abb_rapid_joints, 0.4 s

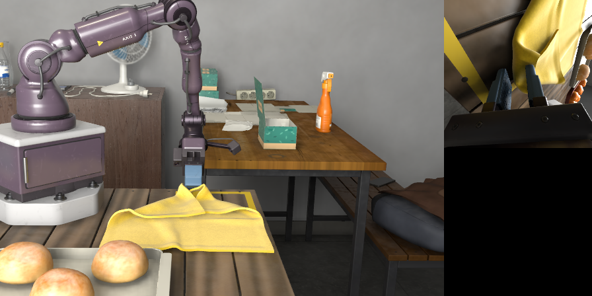R joints -54 64 26 107 -70 70 87, 178 269 30, 50 -50 -71, 50 -50 70, 24. Camera 1025 -605 417, -64 73 -24, 75 66 3
MoveAbsJ [-53.8,64.0,26.0,106.9,-69.9,70.4,87.0], vmax, fine, tool0;
g_MoveTo 24.4;

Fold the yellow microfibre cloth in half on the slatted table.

MoveAbsJ [-54.2,61.0,27.7,107.5,-67.2,72.4,85.6], vmax, fine, tool0;
